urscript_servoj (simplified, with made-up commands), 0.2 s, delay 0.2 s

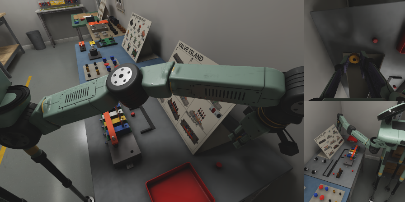R joints 14 109 105 37 83 105 48, 831 -296 107, 10 29 -95, -99 9 -8, 29. Torso joints 618. Base. Camera 481 -460 517, 27 72 -64, 91 -40 -6
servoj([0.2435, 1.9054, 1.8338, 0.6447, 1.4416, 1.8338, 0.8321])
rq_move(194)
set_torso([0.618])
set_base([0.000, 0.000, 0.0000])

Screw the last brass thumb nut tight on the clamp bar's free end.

servoj([0.0856, 2.0151, 1.7266, 1.0648, 1.3192, 1.8928, 0.5351])
rq_move(200)
